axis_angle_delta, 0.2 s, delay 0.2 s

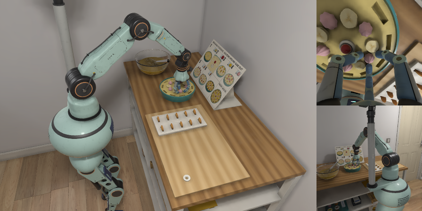R 563 141 60, 1 0 -100, -2 -100 0, 34, tips 0 -24 146, 22 12 146, -22 12 146. Base. Camera 104 -980 921, 21 74 -63, 96 -27 0

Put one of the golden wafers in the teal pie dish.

position: -0.5 -0.4 2.2; rotation: 0.01 -0.04 1.00 0.5; gripper: 3.4; thumb: 0.0 -0.1 0.0; index: 0.0 0.0 0.0; middle: 0.0 0.0 0.0
base: 0.0 0.0 0.0
